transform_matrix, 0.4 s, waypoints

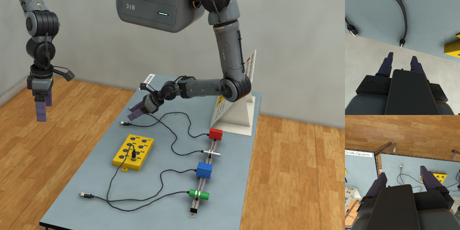R 531 -133 325, 0 1 -100, -88 -47 -1, 94. L -14 -98 67, 23 -72 -66, 94 33 -3, 50. Base. Camera 1583 741 1069, -81 -33 -48, -42 91 8
right matrix: 0.471 -0.882 0.003 0.531 -0.882 -0.471 0.011 -0.133 -0.008 -0.008 -1.000 0.325; gripper: 0.094
left matrix: -0.240 0.942 0.234 -0.014 0.613 0.334 -0.716 -0.098 -0.753 -0.029 -0.658 0.067; gripper: 0.050
base: 0.000 0.000 0.000

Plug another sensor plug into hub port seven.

right matrix: 0.471 -0.882 0.003 0.531 -0.882 -0.471 0.012 -0.133 -0.009 -0.008 -1.000 0.325
left matrix: -0.204 0.952 0.230 -0.018 0.631 0.307 -0.713 -0.108 -0.749 0.000 -0.663 0.051; gripper: 0.047
